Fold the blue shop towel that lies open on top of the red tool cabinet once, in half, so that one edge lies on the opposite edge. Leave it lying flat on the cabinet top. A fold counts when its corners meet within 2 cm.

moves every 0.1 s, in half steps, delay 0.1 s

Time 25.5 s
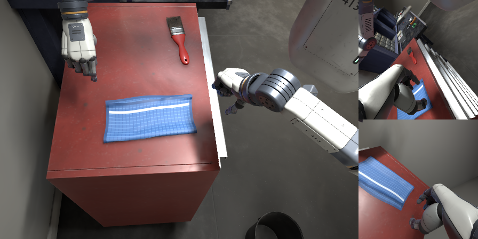C561 R449650371501600500513500401025t515519624i515574625m506544574r490540566l479539560e503607416 L539649347479598497513500401024t515480624i515426625m507456574r491460566l479461560e601607282

R498500502
hold
hold
R505506493t500505500i500490500 L490508508t500490500i500510500
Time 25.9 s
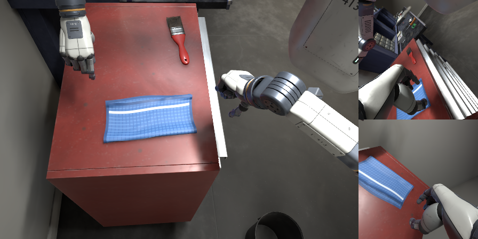C561 R449650371501600500513500401025t515519624i515574625m506544574r490540566l479539560e503607416 L540649345479598497513500401024t515481624i515426625m507456574r491460566l479461560e603607282

R509514484 L478514519t501495500i501505500
R514524470t500505500i500495500 L464526530t500496500i500504500
R520534461t500504500i500496500 L451534539t500497500i500504500
R525546456t500504500i500498500 L445546547
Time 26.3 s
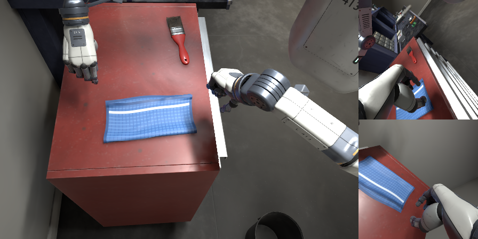C561 R451653367500600500513500401016t515524624i515566625m506544574r490540566l479539560e504609416 L534653350480598497513500401016t515475624i515432626m507456574r491460566l479461560e598609285

R525552454t500504500 L441554549t500496500
R520556461t500501500i500498500 L446560544i500504499e455520557
R516556470t501506499i501493499m500500499r500500499l500500499 L455560538t500492498i501509497m500500498r500500498l500500498
R512546479t500502499i500498499m499500500l501500500 L467554528t500499500i500502500m500501500r499500500l499500500
